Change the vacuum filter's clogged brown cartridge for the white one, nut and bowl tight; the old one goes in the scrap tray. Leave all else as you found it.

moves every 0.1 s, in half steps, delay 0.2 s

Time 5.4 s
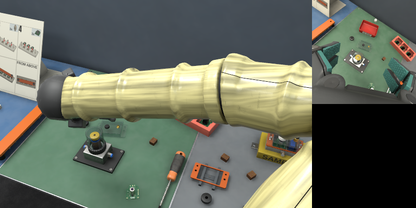C543 R453643392498580560600500503112e553555304

R494518503494492501500
hold
hold
hold
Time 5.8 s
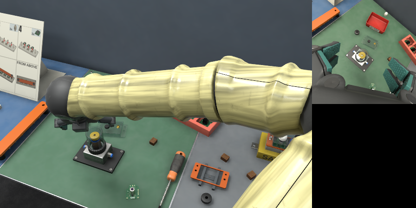C543 R452648393494583555600500510112e552557306

hold
hold
R498502500497514508500
R498502500492530517500
R498504502490546528500e501514510
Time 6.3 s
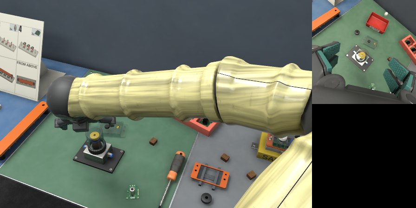C543 R452648393494584555600503506112e552557306

R499506504489560534500
R501508506486574540500e500516514
R499508506485584547500e502520514
R499508504485590547500e500518514
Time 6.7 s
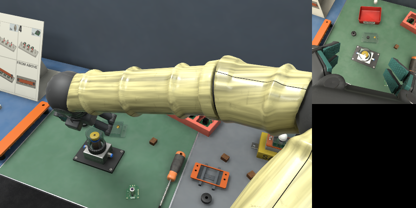C543 R452649393496587549588526461112e552560308

R501510504482592545500e494512515
R499508504484594543500e492508515
R497508507483594539500e490506516
R499510504483596537500e488504514
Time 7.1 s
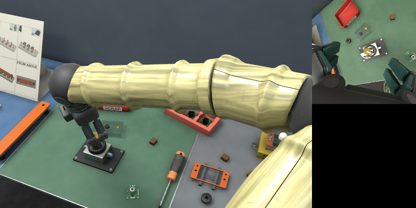C543 R452651395496591540530540413112e552563311

R499508506485598537500e488502512
R499508504485598533500e488498512
R499508504484598531500e484496514
R499510504486600528500e484494512
